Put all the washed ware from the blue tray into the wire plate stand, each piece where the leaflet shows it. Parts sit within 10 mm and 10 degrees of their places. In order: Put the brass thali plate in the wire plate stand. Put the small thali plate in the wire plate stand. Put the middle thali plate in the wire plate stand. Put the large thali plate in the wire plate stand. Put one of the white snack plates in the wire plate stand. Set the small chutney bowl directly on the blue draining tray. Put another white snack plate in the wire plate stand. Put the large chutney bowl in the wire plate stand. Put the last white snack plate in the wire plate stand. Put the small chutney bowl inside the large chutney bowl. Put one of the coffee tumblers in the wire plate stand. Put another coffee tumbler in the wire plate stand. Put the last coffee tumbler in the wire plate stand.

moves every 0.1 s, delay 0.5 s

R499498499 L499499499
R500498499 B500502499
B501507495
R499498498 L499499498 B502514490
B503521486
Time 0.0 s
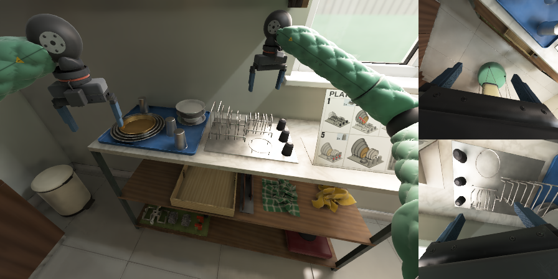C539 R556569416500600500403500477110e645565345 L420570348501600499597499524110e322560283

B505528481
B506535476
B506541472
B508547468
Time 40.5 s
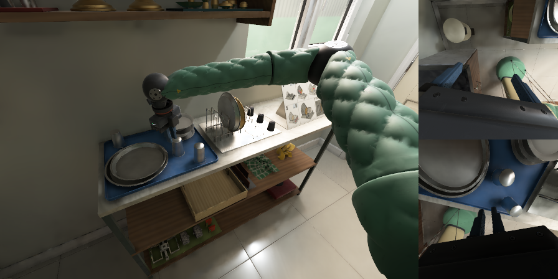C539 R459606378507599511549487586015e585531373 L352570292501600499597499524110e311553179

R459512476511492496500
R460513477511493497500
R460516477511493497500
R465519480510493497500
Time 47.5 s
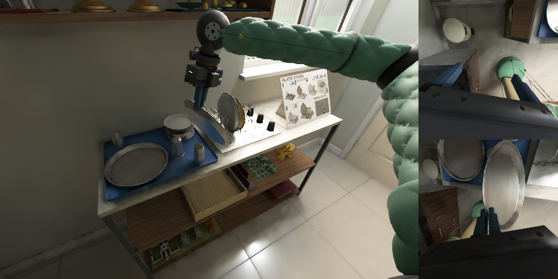C539 R491566374476597491567523571005e628532356 L352570292501600499597499524110e311553179

R543487520495507512500e528515473
R539490522496506511500e521512478
R532494524497505509500
R521499522498503506500
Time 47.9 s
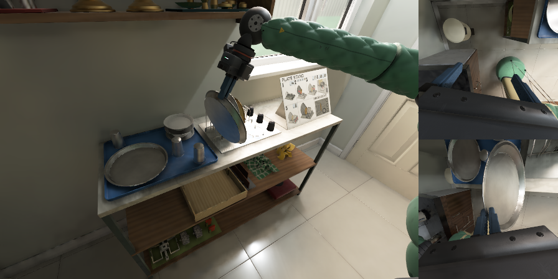C539 R510560382458589484568543559005e648540343 L351570292501600499597499524110e310553179

R511503518499502503500
R504502510
hold
hold
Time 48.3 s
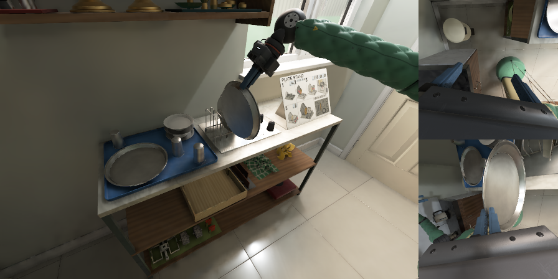C539 R528555391441579481564560548005e661545330 L351570292501600499597499524110e310553179

hold
hold
hold
hold
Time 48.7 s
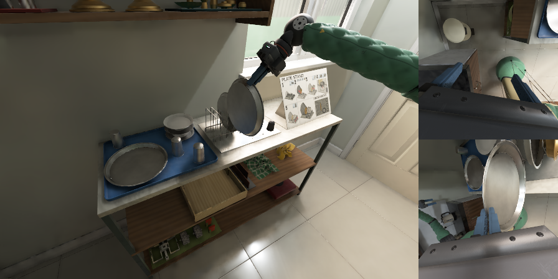C539 R534556399436575482562564544005e663548328 L351569292501600499597499524110e310553179

R500499499
hold
R501498499500500501500
hold
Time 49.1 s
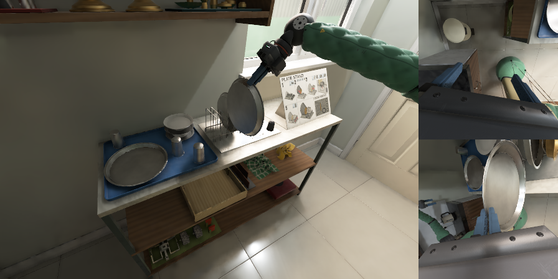C539 R534556399436575482562564545005e663548329 L351569292501600499597499524110e310553179

hold
R497503504500500501500
R494507510499499501500
R493508513499499501500
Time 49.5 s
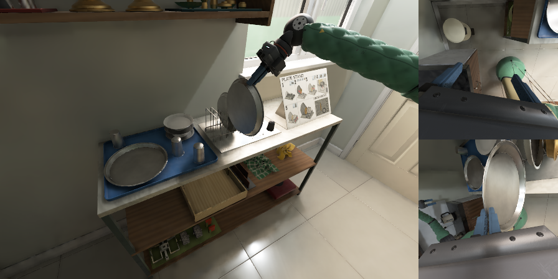C539 R533556399436575482562564545005e663548329 L351569292501600499597499524110e310553179

R493508514
R493508514
R492508516
R491510521
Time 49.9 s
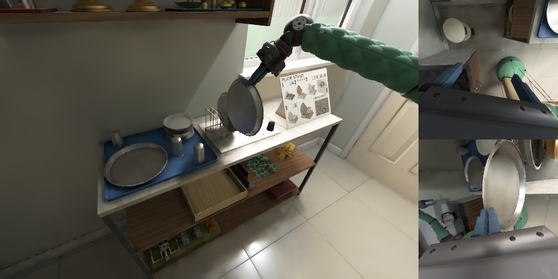C539 R533557400435574482562565545005e662548329 L351569292501600499597499524110e310553179

R489513526e479501521
R487515529 Le498499506
R486514529e476506523
R485513529e474510524
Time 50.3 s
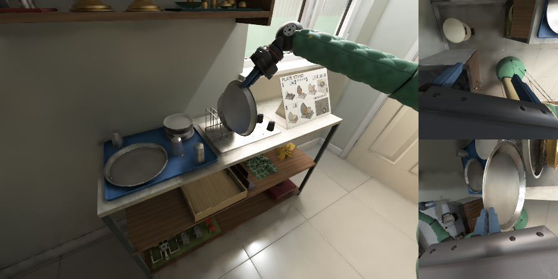C539 R529561406435574480561566544005e658549334 L351570292501600499597499524110e310553179

R486516529e473509523 Le499501507
R488512526
R490512523
R493508516
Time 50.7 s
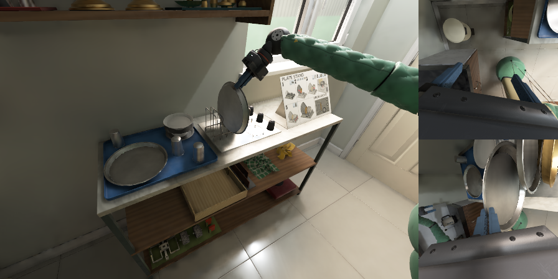C539 R524567417435573480561566544005e651549341 L351569292501600499597499524110e310553179

R497509508
R499508503
R500508501
hold
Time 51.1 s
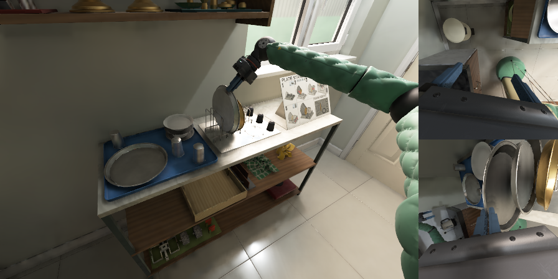C539 R518574430435574480561566544005e641553349 L351570292501600499597499524110e310553178

R501501499
R501501499
hold
R501499499
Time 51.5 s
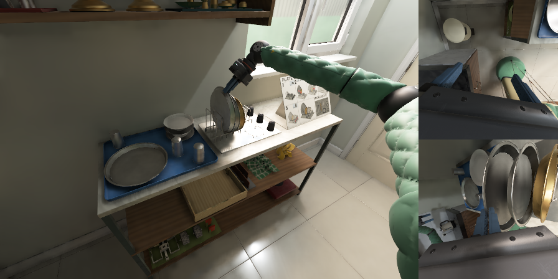C539 R515579435435574480561566544005e638554352 L351570292501600499597499524110e310553178

hold
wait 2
R501498499
hold
hold
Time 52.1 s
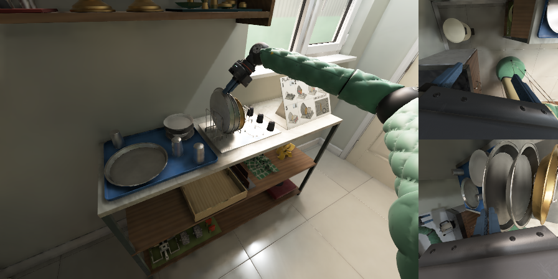C539 R515580436435574481561566545005e637555353 L351570292501600499597499524110e310553179

hold
R502498499500500501514
R502499499500500500510
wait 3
R505494501
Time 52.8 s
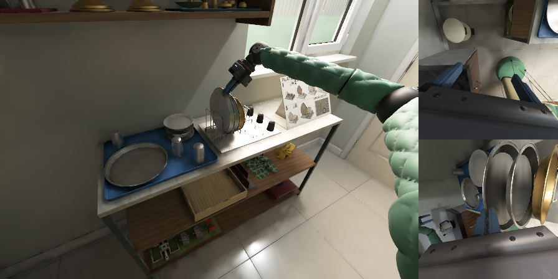C539 R515580435435574480561566544005e637555353 L351570292501600499597499524110e310553178

R512486503
R518480496501499497500
R521477481503498491500
R510483468504496487500
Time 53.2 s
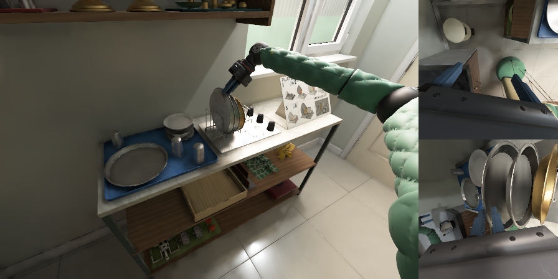C539 R515580436435574480561565544015e637555353 L351570292501600499597499524110e310553178

R493494461506495485500
R476506460506493485500
R468512463506493487500e481488513
R465516466506493489500e479489514
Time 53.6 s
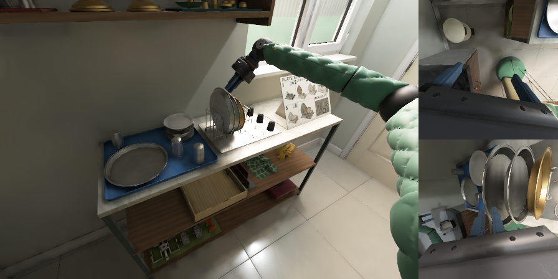C539 R519575435437575480562564545015e639553351 L351570292501600499597499524110e310553178

R464515467506493490500
R464515467506493490500
R462514468506493490500
R461514468507493491500
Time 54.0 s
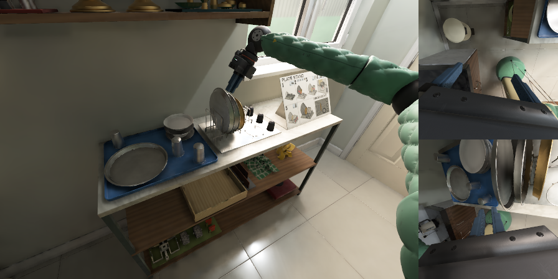C539 R517572421455588483570546555015e640546351 L351570292501600500597499524110e310553179

R460515469507493492500
R461516471507493492500e458492520
R462517473507493492500e455489519
R461518472508493492500
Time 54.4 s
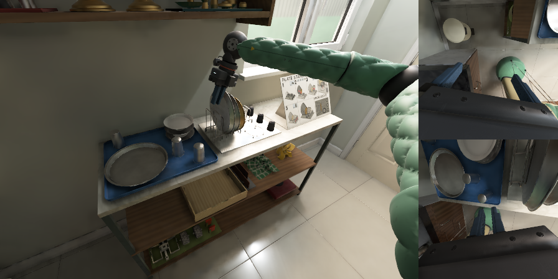C539 R501580406471595488570529565015e631541356 L351570292501600499597499524110e310553179

R461519473508493492500
R460519473508493492500
R460519473509493493500
R462519473509493494500
